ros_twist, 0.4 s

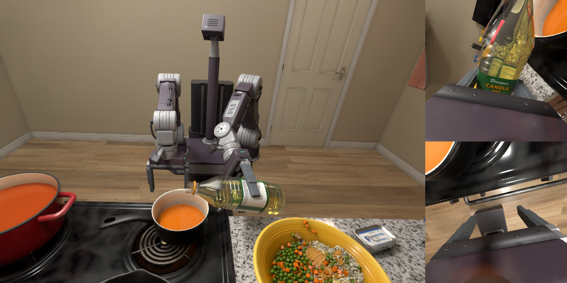R 421 -156 14, 0 0 -100, 0 -100 0, 110. L 588 90 118, 93 20 -32, -27 -24 -93, 77. Camera 1041 -38 545, -88 4 -47, 2 100 5

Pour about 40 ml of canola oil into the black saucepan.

right_twist: {linear: {x: 0.000, y: 0.000, z: 0.000}, angular: {x: 0.00, y: 0.00, z: 0.00}}
right_gripper: {position: 0.110}
left_twist: {linear: {x: 0.001, y: 0.001, z: 0.005}, angular: {x: 0.04, y: 0.00, z: 0.00}}
left_gripper: {position: 0.071}
